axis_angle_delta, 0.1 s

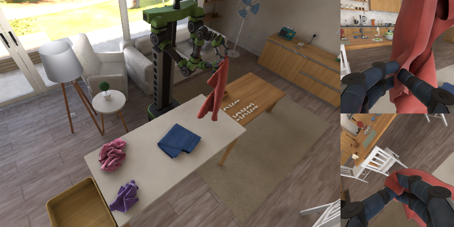R 697 -109 1485, 81 -8 -58, -46 -70 -54, 0, tips 0 -5 145, 12 5 148, -12 3 146. L 642 17 1187, 83 -55 -7, -55 -83 -4, 0, tips 0 8 146, 12 -6 147, -12 -5 148. Base. Camera 1319 -1135 2140, -49 45 -75, 62 78 5

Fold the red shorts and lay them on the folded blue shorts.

right position: 0.0 -2.3 -0.7; rotation: 0.15 -0.01 0.99 10.6; thumb: 0.0 3.1 -2.1; index: 0.0 -2.8 -1.6; middle: 0.0 -2.5 -1.5
left position: -0.3 0.8 0.8; rotation: -0.63 0.71 -0.32 1.5; thumb: 0.0 -3.4 -2.3; index: 0.0 2.7 -1.6; middle: 0.0 2.9 -1.7
